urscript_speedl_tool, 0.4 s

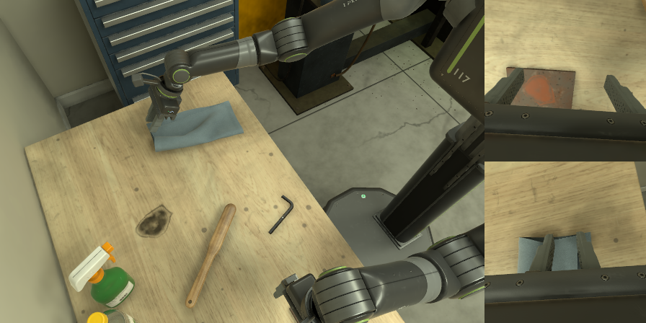R -255 839 624, -48 85 -20, -38 1 93, 30. L 104 721 83, -17 99 -4, -48 -5 87, 110. Camera 892, 0 86 51, 100 0 0

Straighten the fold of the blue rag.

speedl(in_tool([-0.033, 0.020, 0.043, -0.11, -0.28, 0.19]), a=5) # right
rq_move(186) # right
speedl(in_tool([0.001, -0.001, 0.001, 0.00, 0.00, 0.00]), a=5) # left
rq_move(0) # left
